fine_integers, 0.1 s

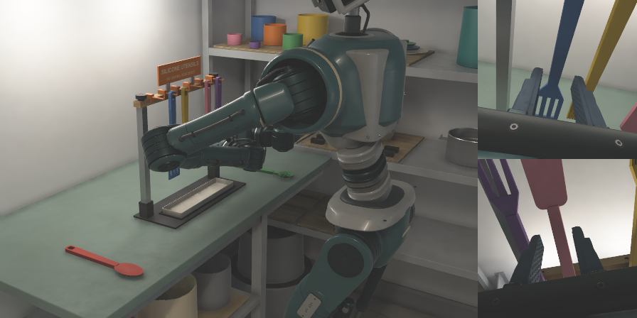R 454 -83 215, 100 2 0, -2 100 -1, 36. L 449 92 216, 100 0 1, 0 -100 0, 36. Base. Camera -462 1265 694, 50 -80 -33, -84 -54 0
45407,-8279,21546,-231,15754,76,3639,44852,9199,21573,22098,15,22286,3630,0,0,0

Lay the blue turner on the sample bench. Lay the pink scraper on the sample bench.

46907,-8281,21548,-228,15761,72,3639,46352,9198,21573,22102,15,22279,3630,3,-8,0
